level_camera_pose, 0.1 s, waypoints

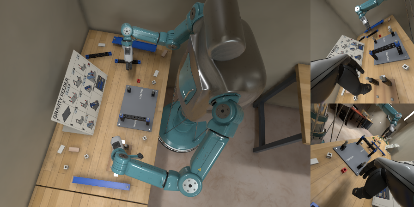R -105 1161 713, 0 100 -1, -3 -1 -100, 42, tips 15 18 125, 21 75 125, 4 75 125. L -128 1073 175, 0 100 0, 44 0 -90, 23, tips 15 -20 124, 15 -73 126, 7 -44 74. Base. Camera 1282, 4 93 36, 100 -5 0
R474790428500600499497499400042t500500500i500500500m500500500 L468768294500600500544500410023t500500500i500500500m500500500 B500500500

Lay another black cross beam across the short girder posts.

R474790428500600500497500400042t500499500
